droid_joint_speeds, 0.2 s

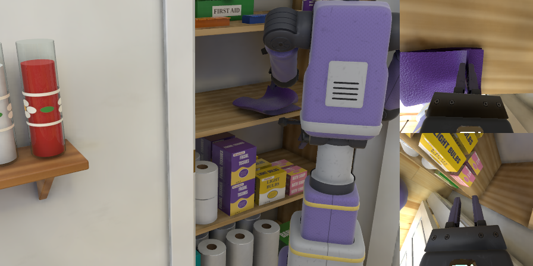R joints 25 -1 -64 65 -11 -46 -27, 361 82 787, 59 25 -77, 78 9 62, 21. L joints 46 -3 0 68 -18 -90 39, 497 197 955, 35 26 -90, 65 -76 3, 4. Torso joints 436. Camera -1143 120 1357, 92 20 -34, 22 -98 0

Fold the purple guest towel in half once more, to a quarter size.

[0.00, 0.00, 0.00, 0.00, 0.00, 0.00, 0.00, 0.68, 0.01, -0.03, 0.00, 0.03, 0.02, 0.09, 0.02, 1.00, 0.000]
